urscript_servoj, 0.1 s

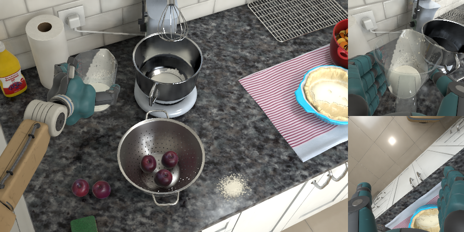R joints 56 16 61 19 -116 -81, 662 -242 198, 0 0 -100, 0 100 0, 156, tips 0 -96 181, 43 93 184, 14 93 184, -14 93 184, -43 93 184. L joints 0 65 87 67 -31 91, 610 613 193, 85 2 -53, 5 -100 5, 101, tips 0 64 180, 43 -63 184, 14 -63 184, -14 -62 184, -43 -62 184. Torso joints 674. Camera -59 210 1136, 56 13 -81, 32 -95 7
servoj([0.9840, 0.2829, 1.0665, 0.3230, -2.0191, -1.4104]) # right
rq_move(0) # right
set_thumb([0.000, -0.096, 0.181]) # right
set_index([0.043, 0.093, 0.184]) # right
set_middle([0.014, 0.093, 0.184]) # right
set_ring([-0.014, 0.093, 0.184]) # right
set_little([-0.043, 0.093, 0.184]) # right
servoj([0.0086, 1.1353, 1.5187, 1.1762, -0.5414, 1.5807]) # left
rq_move(90) # left
set_thumb([0.000, 0.064, 0.180]) # left
set_index([0.043, -0.063, 0.184]) # left
set_middle([0.014, -0.063, 0.184]) # left
set_ring([-0.014, -0.062, 0.184]) # left
set_little([-0.043, -0.062, 0.184]) # left
set_torso([0.674])

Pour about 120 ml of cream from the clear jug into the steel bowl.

servoj([0.9834, 0.2825, 1.0680, 0.3228, -2.0201, -1.4099]) # right
servoj([-0.0137, 1.0695, 1.5027, 0.8673, -0.4744, 1.8741]) # left
rq_move(115) # left
set_thumb([0.000, 0.034, 0.178]) # left
set_index([0.043, -0.048, 0.184]) # left
set_middle([0.014, -0.048, 0.184]) # left
set_ring([-0.014, -0.049, 0.184]) # left
set_little([-0.043, -0.049, 0.184]) # left
